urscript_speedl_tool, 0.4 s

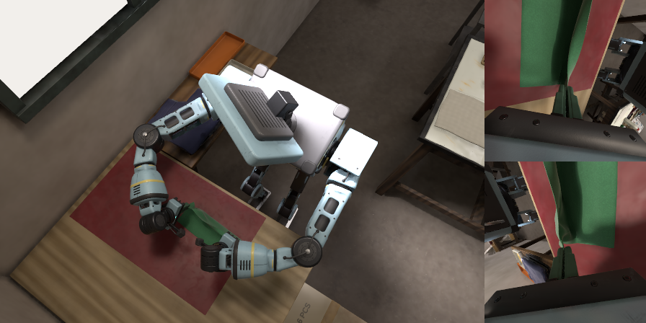R -230 1292 425, 39 75 54, -44 66 -61, 2. L -39 1301 285, 32 84 44, 49 -54 68, 2. Base. Camera 1364, 0 90 44, 100 0 0

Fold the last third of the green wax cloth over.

speedl(in_tool([0.000, 0.078, 0.001, 0.19, -0.01, 0.01]), a=5) # right
rq_move(255) # right
speedl(in_tool([0.000, -0.068, 0.014, -0.16, 0.00, 0.00]), a=5) # left
rq_move(255) # left
set_base([0.000, 0.000, 0.000])
